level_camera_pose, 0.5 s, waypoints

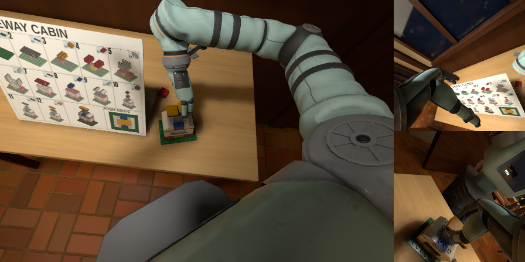R 9 413 258, 0 100 0, 23 0 -97, 26, tips 13 19 104, 17 58 105, 3 58 105. L -185 89 246, 0 100 0, 49 0 -87, 81, tips 13 10 103, 18 -89 104, 3 -90 105. Base. Head -30 55. Camera 1267, 10 91 41, 99 -11 0
R502603315500600500523500403026t500500500i500500500m500500500 L454522312500600500549500413081t500500500i500500500m500500500 B500500500 E500500

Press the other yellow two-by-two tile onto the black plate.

R502604314500600500523500403012t501515496i499491497m500494498 E501500
